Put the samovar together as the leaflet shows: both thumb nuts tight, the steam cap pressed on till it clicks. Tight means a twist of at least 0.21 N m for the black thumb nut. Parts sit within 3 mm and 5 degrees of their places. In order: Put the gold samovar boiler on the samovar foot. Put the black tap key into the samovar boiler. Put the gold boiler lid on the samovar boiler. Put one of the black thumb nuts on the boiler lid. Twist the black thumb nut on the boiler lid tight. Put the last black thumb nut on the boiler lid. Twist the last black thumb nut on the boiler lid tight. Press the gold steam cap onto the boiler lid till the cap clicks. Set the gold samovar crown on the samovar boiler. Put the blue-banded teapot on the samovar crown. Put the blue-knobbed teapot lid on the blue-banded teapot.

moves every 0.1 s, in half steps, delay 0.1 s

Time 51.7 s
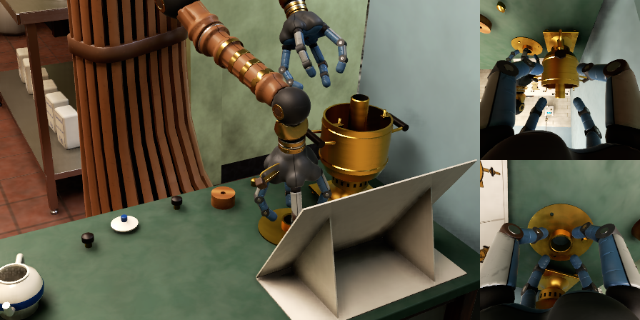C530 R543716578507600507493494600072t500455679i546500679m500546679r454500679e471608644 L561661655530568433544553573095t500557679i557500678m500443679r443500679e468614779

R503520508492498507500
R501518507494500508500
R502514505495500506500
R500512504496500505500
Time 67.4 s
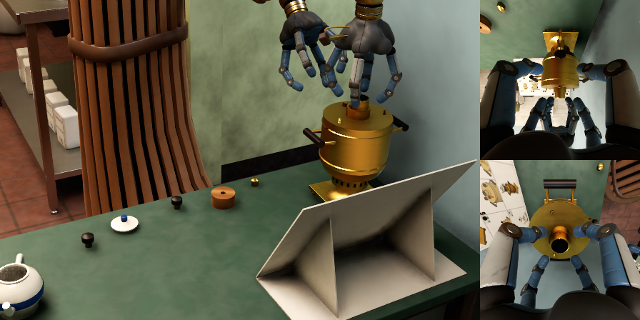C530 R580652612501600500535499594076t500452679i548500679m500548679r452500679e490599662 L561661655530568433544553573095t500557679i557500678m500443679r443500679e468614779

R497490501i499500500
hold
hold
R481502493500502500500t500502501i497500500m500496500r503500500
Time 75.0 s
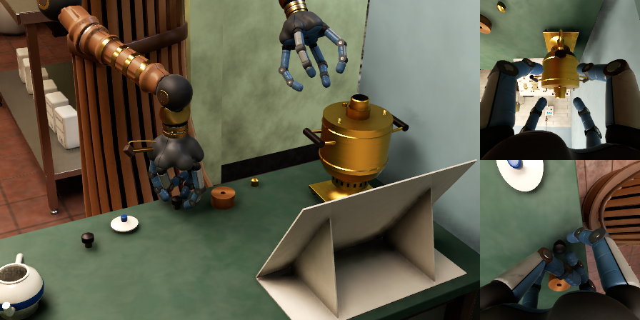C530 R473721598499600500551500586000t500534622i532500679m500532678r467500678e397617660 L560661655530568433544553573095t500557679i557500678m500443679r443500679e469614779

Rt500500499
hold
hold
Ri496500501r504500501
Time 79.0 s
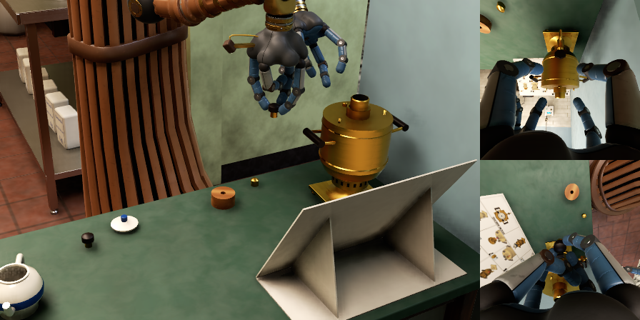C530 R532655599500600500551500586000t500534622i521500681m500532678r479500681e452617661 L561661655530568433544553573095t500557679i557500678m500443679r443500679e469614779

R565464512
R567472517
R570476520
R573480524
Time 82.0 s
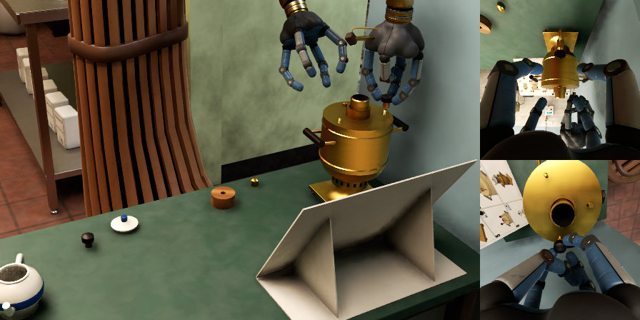C530 R597656615500600500551500586000t500535622i521500681m500532678r479500681e503588660 L561661655530568433544553573095t500557679i557500678m500443679r443500679e468614779

R495504497e505496503
R496504500
R496504503
R496504500
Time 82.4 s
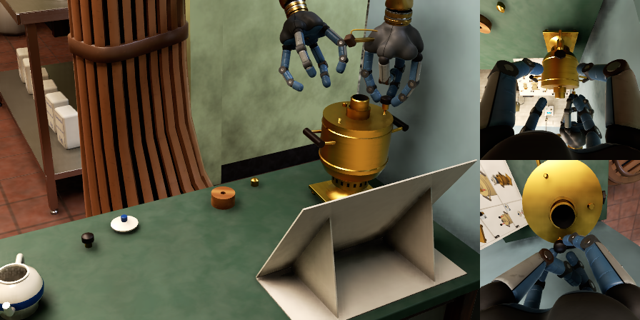C530 R597657615500600500551500586000t500535622i521500681m500532678r479500681e503588661 L561661655530568433544553573095t500557679i557500678m500443679r443500679e468614779

R496506498
R496504498
Rt500499499i497499498r505500497
Ri496499498r507500497
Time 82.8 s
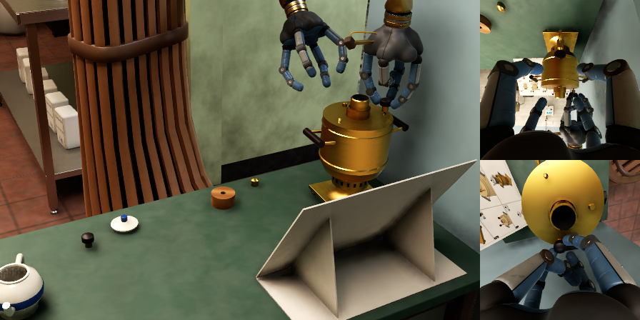C530 R597658615500600500551500586000t500534622i521500681m500532678r478500681e502588660 L561661655530568433544553573095t500557679i557500678m500443679r443500679e468614779

Rt500500498r509500495
Rt500500499i493499496
R497500501t500500501i491500496r509500496
Rt500500502r509500496
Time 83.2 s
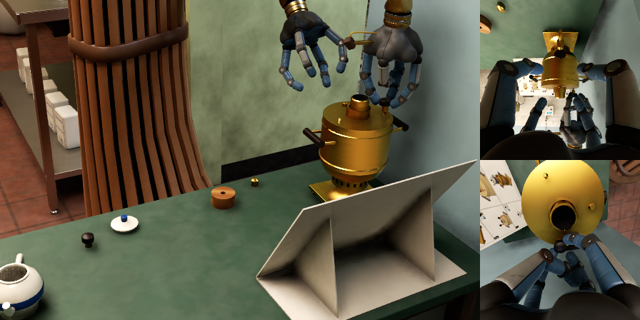C530 R597658615500600500551500586000t500534620i522499681m500532678r480500680e502588660 L561661655530568433544553573095t500557679i557500678m500443679r443500679e468614779

R496502500
R496504500
hold
hold
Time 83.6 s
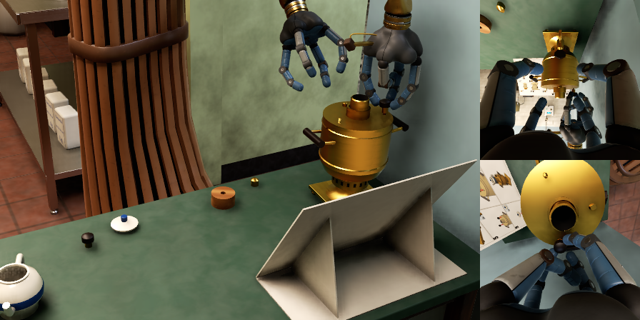C530 R597659615500600500551500586000t500534622i522499681m500532678r480500680e502588660 L561661655530568433544553573095t500557679i557500678m500443679r443500679e468614779

hold
R496500500
R496502500
R496504500
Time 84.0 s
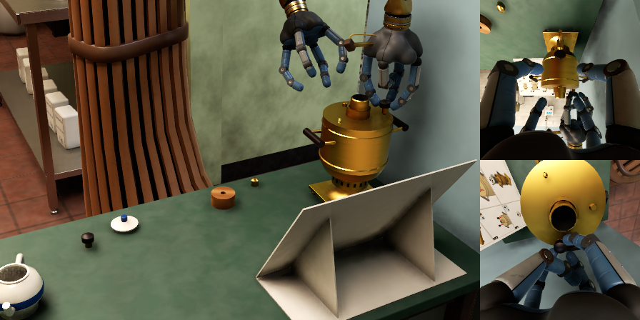C530 R597659615500600500551500586000t500534622i521500681m500532678r479501681e502588660 L561661655530568433544553573095t500557679i557500678m500443679r443500679e468614779

R496504500
hold
hold
hold
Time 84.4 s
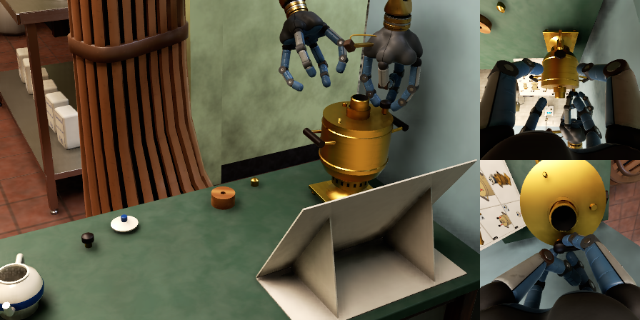C530 R597659615500600500551500586000t500534622i520500681m500532678r478501681e502588660 L561661655530568433544553573095t500557679i557500678m500443679r443500679e468614779

R496504500500528500500
R496504498500556500500
R496502498500566500500
R496502500500568500500t500500499
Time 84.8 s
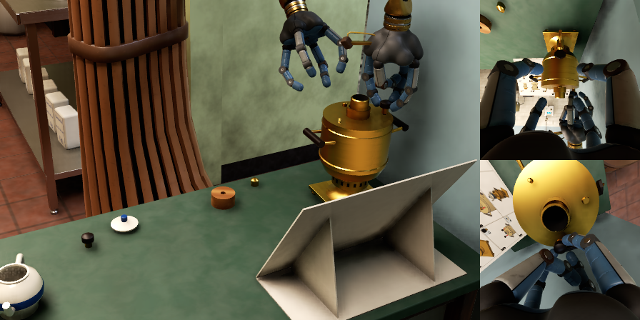C530 R597660614500600500572500569000t500534622i521499681m500532678r479502681e503588661 L561661655530568433544553573095t500557679i557500678m500443679r443500679e468614779

R496502500500568500500i494501497
R496502500500568500500t500501500e514488513
R496502500500568500500t500500501
R497502501500568500500i493501497r509497496
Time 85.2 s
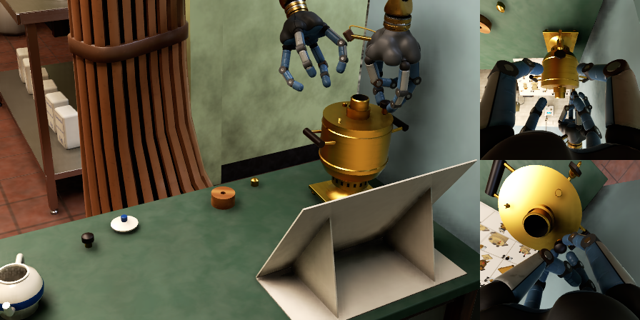C530 R597660614500600500597500524000t500535621i521499681m500532678r479503680e504586664 L561661655530568433544553573095t500557679i557500678m500443679r443500679e468614779

R496502500500568500500t500499498r508497496
R496502500500568500500
R496502500500568500500
R496502500500568500500
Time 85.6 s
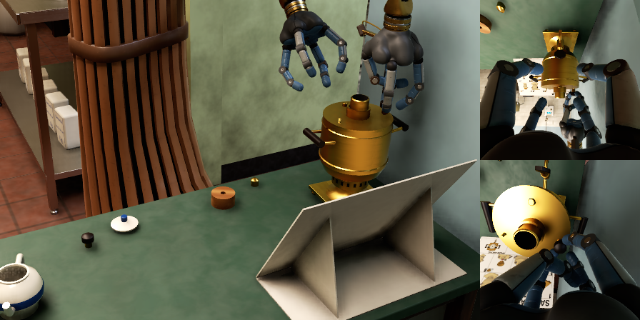C530 R597660614500600500596500474000t500534620i521499681m500532678r479502680e506585666 L561661655530568433544553573095t500557679i557500678m500443679r443500679e468614779

R496502500500568500500
R496502500500562500500e513486511
R496502500499538502500
R496502500499514502500
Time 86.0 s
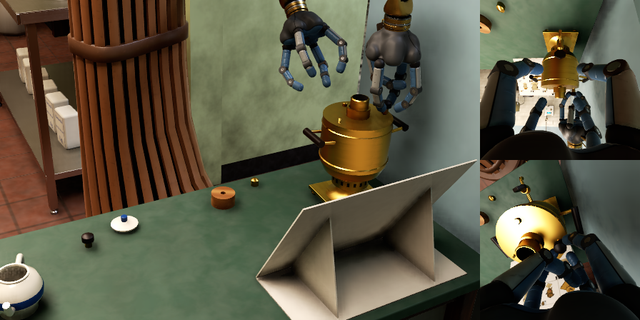C530 R597660614501600500574500433000t500534620i521499681m500532678r479502680e507583669 L561661655530568433544553573095t500557679i557500678m500443679r443500679e468614779

hold
hold
Rt500500499i504500500r496500500
hold
Ri504500500r496500500
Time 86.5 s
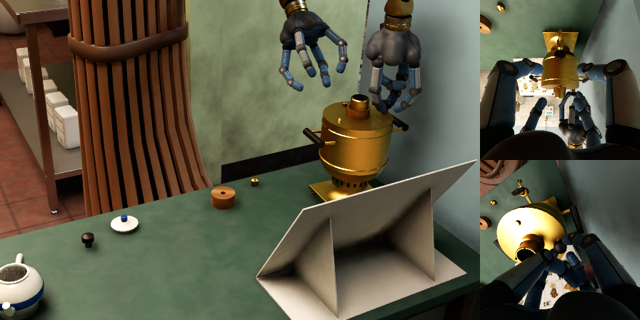C530 R597660614500600500572500431000t500534619i522499681m500532678r479502680e508582669 L561661655530568433544553573095t500557679i557500678m500443679r443500679e468614779

R496498500t500500501i505500500r496500500
Rt500501502r496499500
Rt500501502i504501500r496499500
Rt500500502i502501499r497498500
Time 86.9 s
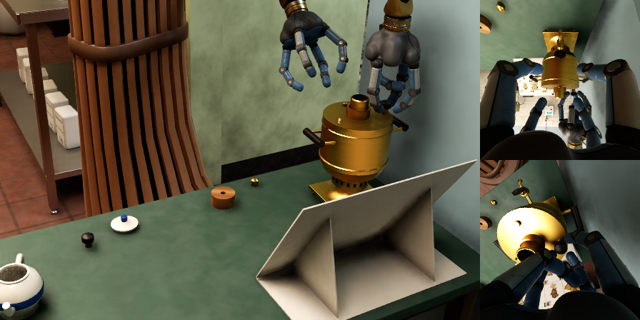C530 R597660614500600500572500431000t500534620i528499680m500532678r474502680e508582669 L561661655530568433544553573095t500557679i557500678m500443679r443500679e468614779

Rt500500501r498499499
Rr499499499
Rt500500498
hold
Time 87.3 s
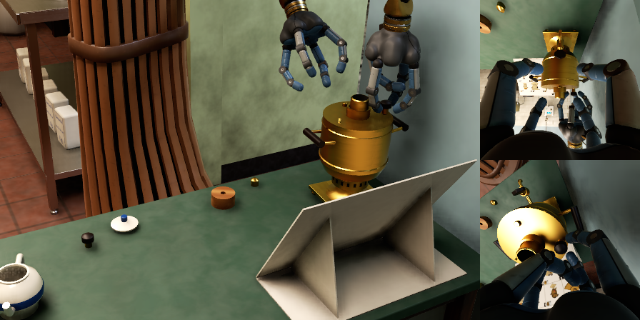C530 R597660614500600500572500431000t500534622i529499679m500532678r471500679e508582669 L561661655530568433544553573095t500557679i557500678m500443679r443500679e468614779

hold
R497498501501460498500
R498498499501420498500t500500501
R495498497500406500500t500500502
